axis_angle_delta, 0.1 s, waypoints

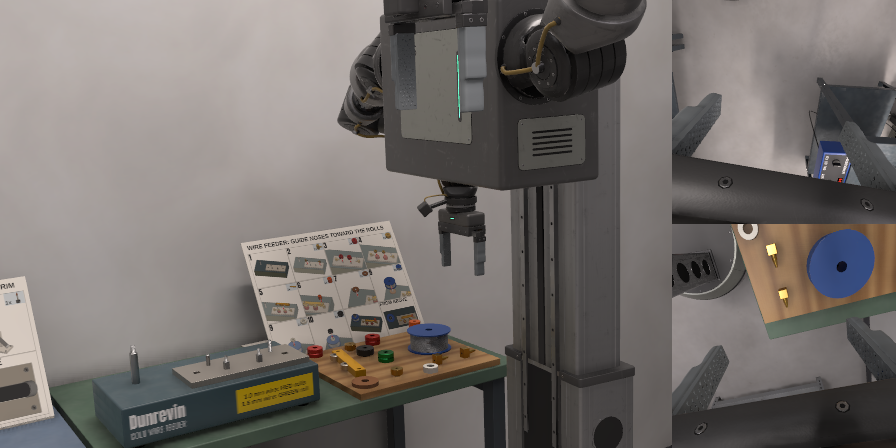R -174 -426 983, 0 0 -100, 7 -100 0, 110. L 411 481 1386, 0 0 -100, 0 100 0, 110. Base. Camera 849 1226 1417, -40 -90 -17, -91 41 -5

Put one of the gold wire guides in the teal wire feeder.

right position: 0.0 0.0 -0.8; rotation: 0.97 -0.24 -0.01 1.1
left position: 0.0 0.0 0.0
base: 0.0 0.0 0.0
